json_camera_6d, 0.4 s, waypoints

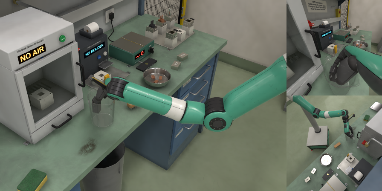R -200 15 1356, -56 53 63, 30 -58 76, 13, tips 23 35 153, 24 79 155, 9 56 79. Camera 973, 4 -79 -61
{"arm": {"position": [-0.200, 0.015, 1.356], "rotation": [-0.769, -0.618, -0.163, 0.302, -0.576, 0.759], "gripper": 0.013, "thumb": [0.023, 0.035, 0.153], "index": [0.024, 0.079, 0.155], "middle": [0.009, 0.056, 0.079]}}

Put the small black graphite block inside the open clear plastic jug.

{"arm": {"position": [-0.200, 0.015, 1.356], "rotation": [-0.769, -0.618, -0.163, 0.302, -0.576, 0.759], "gripper": 0.016, "thumb": [0.023, 0.032, 0.153], "index": [0.024, 0.082, 0.155], "middle": [0.009, 0.056, 0.079]}}
